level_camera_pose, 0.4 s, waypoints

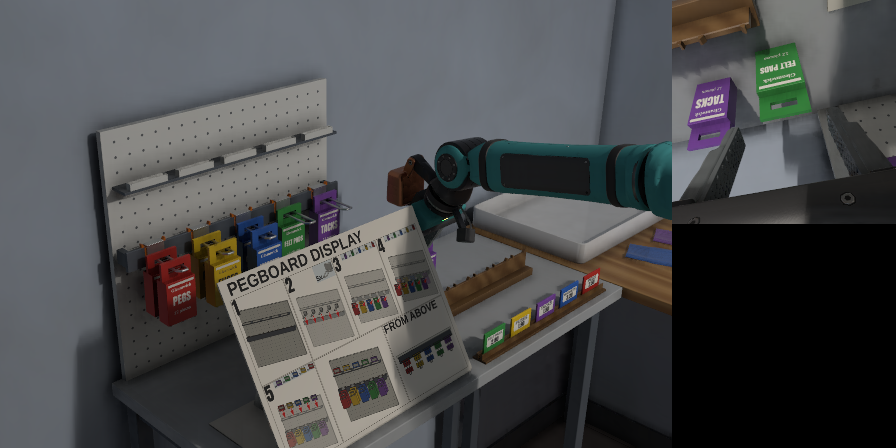R 144 708 1527, -34 87 36, -72 0 -69, 72. Camera 1672, 0 40 92, 100 0 0
R536677632466587536428500431072

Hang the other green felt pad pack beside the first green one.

R531689637465586536429499430072
